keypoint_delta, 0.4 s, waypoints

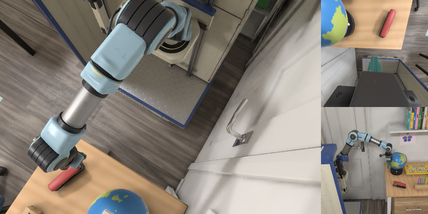R -256 848 34, 1 100 1, -83 0 56, 0. Camera 1818, 0 97 22, 100 0 0

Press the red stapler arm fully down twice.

R422598462494499494501499502
